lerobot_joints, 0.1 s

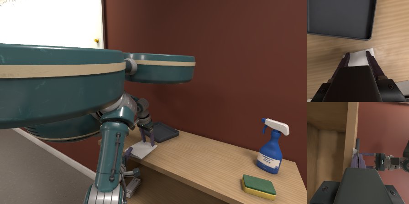R joints -42 23 -34 109 35 35 -129, 229 -67 16, 94 35 0, 0 1 100, 2. L joints 84 -12 -104 73 73 -73 82, 349 -94 15, 26 -4 -97, -14 -99 0, 51. Torso joints 580. Camera -303 -513 459, 82 50 -27, 53 -85 3
{"right_j1.pos": -42.4, "right_j2.pos": 22.8, "right_j3.pos": -34.4, "right_j4.pos": 109.5, "right_j5.pos": 35.3, "right_j6.pos": 35.1, "right_j7.pos": -129.2, "right_grip.pos": 2, "left_j1.pos": 84.0, "left_j2.pos": -11.7, "left_j3.pos": -104.4, "left_j4.pos": 72.8, "left_j5.pos": 72.9, "left_j6.pos": -72.9, "left_j7.pos": 81.6, "left_grip.pos": 64, "t1.pos": 580.4}

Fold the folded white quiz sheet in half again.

{"right_j1.pos": -44.3, "right_j2.pos": 23.2, "right_j3.pos": -34.5, "right_j4.pos": 111.0, "right_j5.pos": 34.9, "right_j6.pos": 35.3, "right_j7.pos": -129.7, "right_grip.pos": 1, "left_j1.pos": 83.6, "left_j2.pos": -11.4, "left_j3.pos": -105.0, "left_j4.pos": 74.7, "left_j5.pos": 72.2, "left_j6.pos": -72.8, "left_j7.pos": 83.4, "left_grip.pos": 66, "t1.pos": 579.8}
